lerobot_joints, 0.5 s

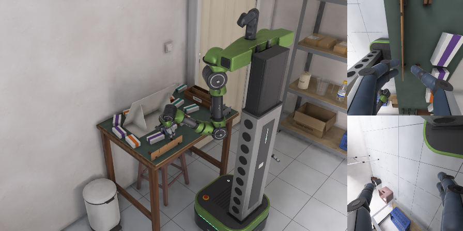R joints -17 -20 45 3 -106 2, -99 -267 542, -63 -17 -75, 73 18 -66, 126, tips 0 -75 146, 12 74 147, -12 74 147. L joints 59 -13 138 41 -107 142, 279 392 927, -2 -19 -98, 100 -4 -1, 24, tips 0 21 145, 12 -19 146, -12 -20 146. Torso joints 612. Base. Camera -975 1472 2168, 62 -56 -55, -67 -74 0
{"right_j1.pos": -17.4, "right_j2.pos": -20.4, "right_j3.pos": 45.4, "right_j4.pos": 3.1, "right_j5.pos": -106.1, "right_j6.pos": 2.0, "right_grip.pos": 100, "right_thumb_x.pos": 0.0, "right_thumb_y.pos": -74.9, "right_thumb_z.pos": 145.6, "right_index_x.pos": 11.5, "right_index_y.pos": 73.7, "right_index_z.pos": 146.7, "right_middle_x.pos": -11.5, "right_middle_y.pos": 73.7, "right_middle_z.pos": 146.7, "left_j1.pos": 58.6, "left_j2.pos": -13.0, "left_j3.pos": 138.2, "left_j4.pos": 40.9, "left_j5.pos": -107.0, "left_j6.pos": 142.1, "left_grip.pos": 19, "left_thumb_x.pos": 0.0, "left_thumb_y.pos": 20.9, "left_thumb_z.pos": 145.3, "left_index_x.pos": 11.5, "left_index_y.pos": -19.5, "left_index_z.pos": 146.2, "left_middle_x.pos": -11.5, "left_middle_y.pos": -20.1, "left_middle_z.pos": 146.3, "t1.pos": 612.2, "forward.pos": 0.0, "left.pos": 0.0, "turn_left.pos": 0.0}

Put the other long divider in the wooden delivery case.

{"right_j1.pos": -17.4, "right_j2.pos": -20.4, "right_j3.pos": 45.5, "right_j4.pos": 3.1, "right_j5.pos": -106.1, "right_j6.pos": 2.0, "right_grip.pos": 100, "right_thumb_x.pos": 0.0, "right_thumb_y.pos": -74.8, "right_thumb_z.pos": 145.6, "right_index_x.pos": 11.5, "right_index_y.pos": 73.6, "right_index_z.pos": 146.8, "right_middle_x.pos": -11.5, "right_middle_y.pos": 73.6, "right_middle_z.pos": 146.8, "left_j1.pos": 63.9, "left_j2.pos": -13.3, "left_j3.pos": 136.5, "left_j4.pos": 39.6, "left_j5.pos": -103.5, "left_j6.pos": 138.0, "left_grip.pos": 19, "left_thumb_x.pos": 0.0, "left_thumb_y.pos": 21.6, "left_thumb_z.pos": 145.2, "left_index_x.pos": 11.5, "left_index_y.pos": -19.8, "left_index_z.pos": 146.1, "left_middle_x.pos": -11.5, "left_middle_y.pos": -20.1, "left_middle_z.pos": 146.2, "t1.pos": 612.2, "forward.pos": 0.0, "left.pos": 0.0, "turn_left.pos": 0.0}
